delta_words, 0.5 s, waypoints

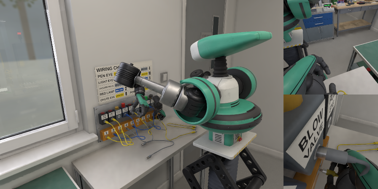R 85 584 1325, -43 88 17, 78 27 57, 2, tips 17 34 106, 20 57 108, 7 45 62, -10 43 56, -22 42 51. L -56 387 929, -45 84 -29, -65 -9 75, 13, tips 18 -27 106, 17 -67 107, 7 -43 74, -10 -40 66, -21 -39 59. Base. Camera 666, -1 27 96, 100 5 0

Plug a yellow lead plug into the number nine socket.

R left 4 up 2 away 2 tipaway 0 close 2t501509496i500491495m500500501r500500500l500500500 L right 0 cw 1 close 1t500500500i500500501m500499499r500500499l499499499 B500499500
